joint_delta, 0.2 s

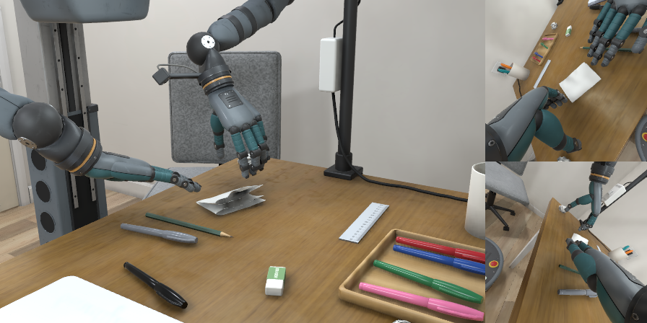R joints -12 53 -25 105 -94 38 107, 303 -170 748, 15 12 -98, 29 94 16, 30, tips 55 104 74, 27 144 97, 4 154 102, -18 145 98, -40 123 85. L joints 71 31 -121 122 18 -72 90, 326 63 788, -5 17 -98, -92 37 12, 81, tips 15 1 124, 21 -94 126, 4 -95 125, -12 -95 121, -28 -96 107. Torso joints 756. Camera 869 -703 1085, -54 79 -30, 83 56 -2

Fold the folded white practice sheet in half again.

R498501502497508500491499t501500500i500500501m500500500r500500499 L500500500500500500500501t500500500i500500500m500500500r500500500l500500500
